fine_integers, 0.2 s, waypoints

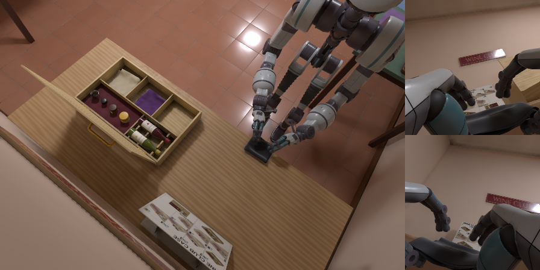R 608 -39 827, 81 40 -43, 47 -1 88, 63, tips 21 16 153, 30 99 155, 6 101 154. L 611 56 829, 79 -43 -43, -47 1 -88, 63, tips 22 -17 153, 29 -99 155, 6 -101 155. Base. Camera 1333 -40 2197, -37 -17 -91, -58 81 8
60821,-3928,82722,14321,18328,13262,6336,2144,1629,15328,2989,9883,15452,561,10126,15434,61101,5648,82920,-14031,18703,-13450,6316,2168,-1677,15287,2940,-9949,15471,613,-10117,15457,0,0,0

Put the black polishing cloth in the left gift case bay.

60198,-3966,83286,14252,18411,13312,5125,2156,2247,15331,2984,9251,15456,563,9267,15436,60450,5567,83575,-14024,18702,-13465,4940,2133,-2575,15215,2936,-9162,15374,551,-9430,15359,0,4,-1
